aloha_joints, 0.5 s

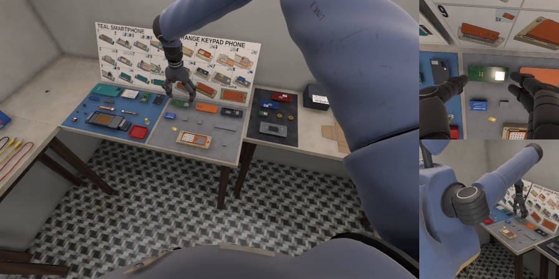R joints 104 -3 -135 71 -50 26 -84, 888 94 859, 0 0 -100, -31 -95 0, 85, tips 0 -55 176, 15 53 178, -15 53 178. Torso joints 729. Base. Head -4 54. Camera 132 -7 1535, 58 -4 -81, -6 -100 0
[1.808, -0.046, -2.349, 1.240, -0.867, 0.457, -1.461, 0.56, 0.000, -0.055, 0.176, 0.015, 0.053, 0.178, -0.015, 0.053, 0.178, 0.729, 0.000, 0.000, 0.000, -0.063, 0.946]

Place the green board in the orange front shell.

[1.773, -0.035, -2.318, 1.222, -0.900, 0.424, -1.490, 0.56, 0.000, -0.054, 0.176, 0.015, 0.053, 0.179, -0.015, 0.053, 0.178, 0.729, 0.000, 0.000, 0.000, -0.062, 0.946]
